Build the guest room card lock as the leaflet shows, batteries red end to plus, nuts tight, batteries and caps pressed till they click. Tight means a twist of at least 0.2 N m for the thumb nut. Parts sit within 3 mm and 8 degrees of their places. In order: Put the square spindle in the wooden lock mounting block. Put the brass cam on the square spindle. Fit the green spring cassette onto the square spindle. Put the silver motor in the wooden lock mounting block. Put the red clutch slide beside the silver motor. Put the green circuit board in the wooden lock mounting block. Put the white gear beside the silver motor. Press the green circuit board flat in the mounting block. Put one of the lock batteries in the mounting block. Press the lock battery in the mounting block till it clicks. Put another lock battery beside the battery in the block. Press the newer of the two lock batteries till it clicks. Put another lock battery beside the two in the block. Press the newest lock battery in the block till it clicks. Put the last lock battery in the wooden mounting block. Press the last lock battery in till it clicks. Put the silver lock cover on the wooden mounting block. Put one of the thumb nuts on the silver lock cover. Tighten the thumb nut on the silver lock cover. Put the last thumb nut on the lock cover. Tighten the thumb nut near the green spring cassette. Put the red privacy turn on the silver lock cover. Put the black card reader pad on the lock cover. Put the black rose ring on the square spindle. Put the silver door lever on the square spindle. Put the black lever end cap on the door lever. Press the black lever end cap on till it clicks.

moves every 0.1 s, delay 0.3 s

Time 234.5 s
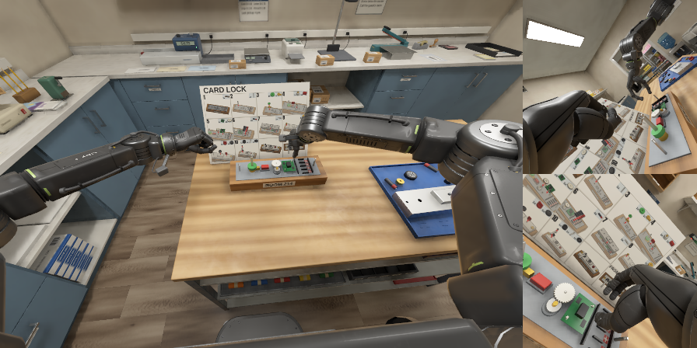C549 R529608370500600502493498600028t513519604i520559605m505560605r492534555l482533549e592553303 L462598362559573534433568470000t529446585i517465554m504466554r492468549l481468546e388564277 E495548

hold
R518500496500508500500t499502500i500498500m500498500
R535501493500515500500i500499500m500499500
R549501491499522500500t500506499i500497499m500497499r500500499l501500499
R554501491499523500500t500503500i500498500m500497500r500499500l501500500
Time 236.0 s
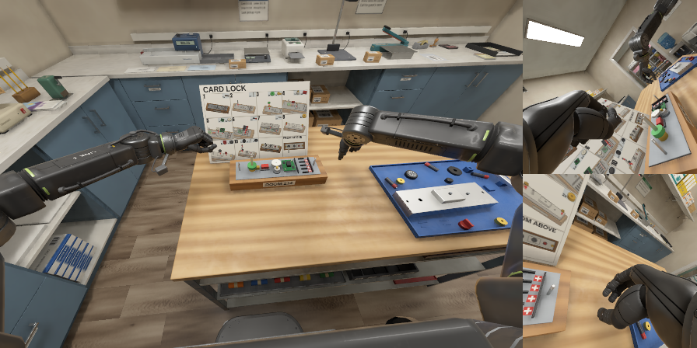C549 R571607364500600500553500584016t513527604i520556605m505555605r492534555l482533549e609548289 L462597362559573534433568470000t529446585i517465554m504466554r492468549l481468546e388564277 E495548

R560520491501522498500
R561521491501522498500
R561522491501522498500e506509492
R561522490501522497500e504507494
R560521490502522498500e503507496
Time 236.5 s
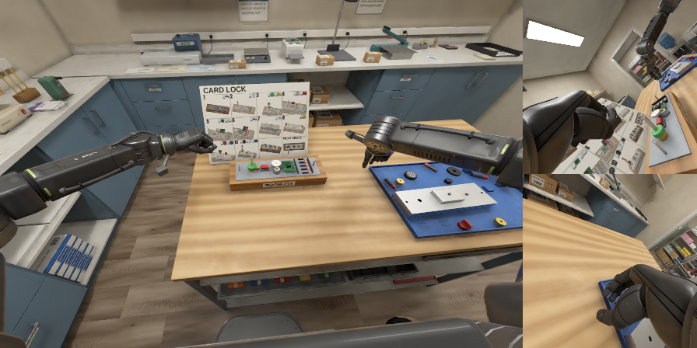C549 R595615361501600501577499564020t513523605i520556606m505556605r492534556l482533550e614550283 L462598362559573534433568470000t529446585i517465554m504466554r492468549l481468546e388564277 E495548

R556520491502521498500
R539518494501515498500
R520517497
R506513499
R501509499
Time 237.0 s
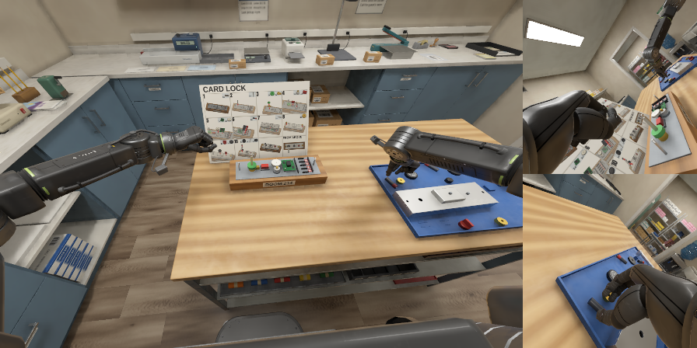C549 R619623358504600502593496538020t513523605i520556606m505556605r492534556l482533550e616553279 L462597362559573534433568470000t529446585i517465554m504466554r492468549l481468546e388563277 E495548

R500506499
R500505499
R499504499
hold
R499500499
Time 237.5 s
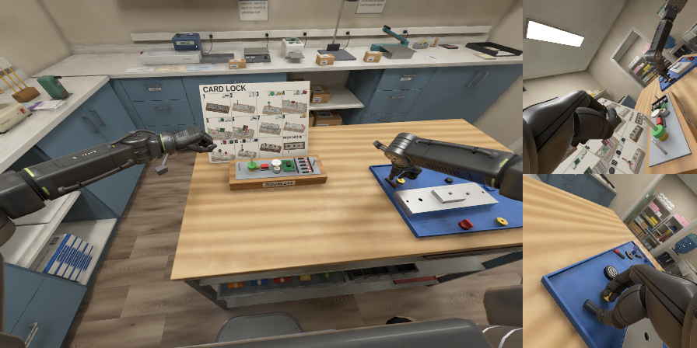C549 R623628357505600501594495534020t513523605i520556606m505556605r492534556l482533550e616555280 L462597362559573534433568470000t529446585i517465554m504466554r492468549l481468546e388563277 E495548

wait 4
R499499499
hold
hold
R499501499
R499503499501500500500
R499506499
R498506499
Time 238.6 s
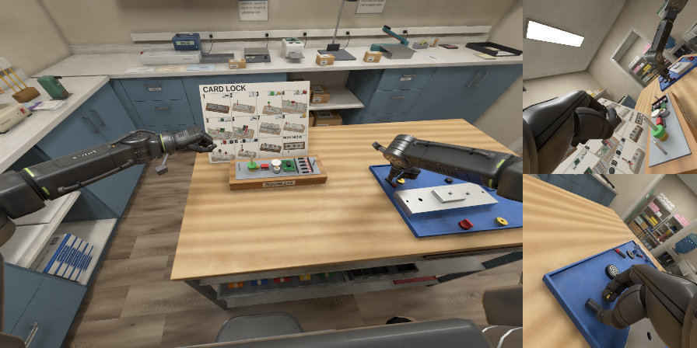C549 R622629357505600501594495534020t513523605i520556606m505556605r492534556l482533550e615555281 L462597362559573534433568470000t529446585i517465554m504466554r492468549l481468546e388563277 E495548

R498507499
R499506498
R499506498
R500505498
R500504498
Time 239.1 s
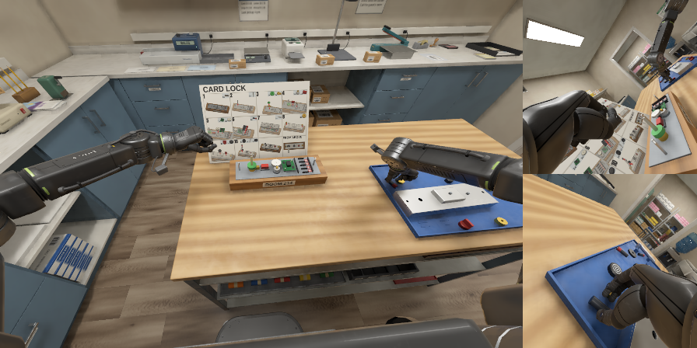C549 R622632358505600502594495534020t513523605i520556606m505556605r492534556l482533550e615556281 L462597362559573534433568470000t529446585i517465554m504466554r492468549l481468546e388563277 E495548

R500503498
R500502498
R500502499i500500499
R501502499
hold
